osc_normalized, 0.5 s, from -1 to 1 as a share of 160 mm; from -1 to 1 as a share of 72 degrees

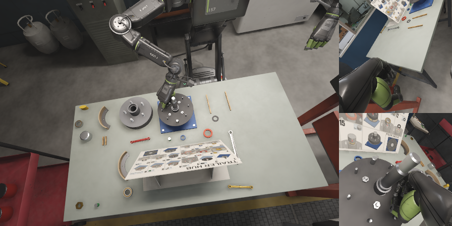R 467 -336 923, 4 3 -100, 66 -75 0, 1, tips 18 35 106, 19 59 107, 6 44 71, -10 41 63, -21 40 57. L 322 397 1016, 0 1 -100, -76 64 0, 8, tips 18 -31 106, 18 -63 108, 7 -43 74, -10 -40 66, -22 -39 60. Base. Camera 893 -296 1761, -41 -5 -91, 13 99 -11

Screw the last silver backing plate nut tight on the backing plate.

[0.004, 0.001, -0.001, -0.001, 0.005, -0.165, 0.89, -0.006, -0.097, 0.048, -0.011, 0.082, 0.038, 0.000, 0.003, 0.005, 0.000, -0.001, 0.007, -0.005, 0.005, 0.006, 0.004, 0.003, -0.003, 0.000, 0.000, 0.000, 0.85, 0.000, 0.000, 0.000, 0.000, 0.000, 0.000, 0.000, 0.000, 0.000, 0.000, 0.000, 0.000, 0.000, 0.000, 0.000, 0.000, 0.000, 0.000]
